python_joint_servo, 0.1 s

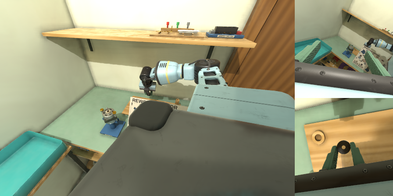R joints 93 87 -95 94 -114 72 87, 389 -648 157, 11 -35 -93, -96 -29 0, 32. L joints 3 42 64 137 -56 75 -7, 274 349 470, 62 -78 -7, -75 -62 21, 110. Torso joints 498. Base. Head -61 39. Camera 82 -75 634, 38 -68 -63, -87 -49 0
right.servo_j([1.616, 1.517, -1.658, 1.638, -1.987, 1.265, 1.511])
right.gripper.move(0.032)
left.servo_j([0.054, 0.737, 1.119, 2.396, -0.981, 1.315, -0.126])
left.gripper.move(0.110)
torso.move(0.498)
base.move(0.000, 0.000, 0.000)
head.move(-1.063, 0.676)

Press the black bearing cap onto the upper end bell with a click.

right.servo_j([1.652, 1.501, -1.602, 1.734, -1.979, 1.361, 1.487])
right.gripper.move(0.022)
